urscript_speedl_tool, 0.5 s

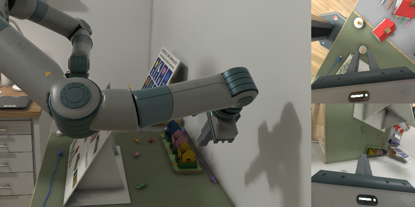R 147 391 949, -15 76 64, -17 -65 74, 0. L -276 550 1417, 0 100 0, 58 0 81, 29. Base. Camera 1412, 1 29 96, 100 -5 0

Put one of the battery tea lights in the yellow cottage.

speedl(in_tool([0.000, 0.000, 0.000, 0.00, 0.00, 0.00]), a=5) # right
rq_move(255) # right
speedl(in_tool([0.002, 0.000, 0.033, 0.00, 0.00, 0.02]), a=5) # left
rq_move(206) # left
set_base([0.000, 0.000, 0.000])
